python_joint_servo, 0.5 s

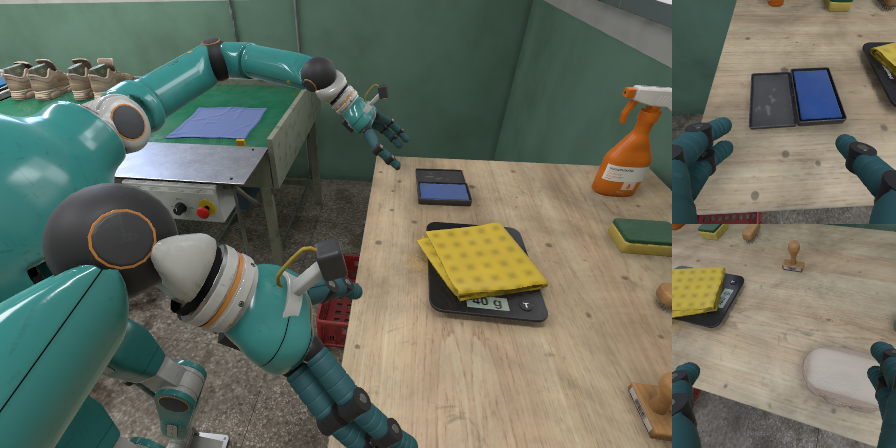R joints 90 65 -36 117 -117 86 -42, 590 -149 151, 67 21 -71, 31 -95 1, 126, tips 0 -84 140, 12 82 142, -12 82 142. L joints 43 98 -16 108 -107 47 -57, 600 426 76, 74 -5 -68, -8 -100 -2, 94, tips 0 56 146, 12 -55 147, -12 -55 147. Torso joints 404. Camera 601 -351 464, -15 78 -61, 99 16 -3
right.servo_j([1.568, 1.134, -0.624, 2.046, -2.049, 1.497, -0.728])
right.gripper.move(0.126)
right.move_thumb(0.000, -0.084, 0.140)
right.move_index(0.012, 0.082, 0.142)
right.move_middle(-0.012, 0.082, 0.142)
left.servo_j([0.754, 1.719, -0.278, 1.888, -1.868, 0.826, -0.991])
left.gripper.move(0.094)
left.move_thumb(0.000, 0.056, 0.146)
left.move_index(0.012, -0.055, 0.147)
left.move_middle(-0.012, -0.055, 0.147)
torso.move(0.404)

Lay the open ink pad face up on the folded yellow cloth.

right.move_thumb(0.000, -0.085, 0.140)
right.move_middle(-0.012, 0.083, 0.141)
left.servo_j([1.076, 1.644, -0.542, 1.898, -1.960, 0.941, -0.925])
left.move_thumb(0.000, 0.056, 0.145)
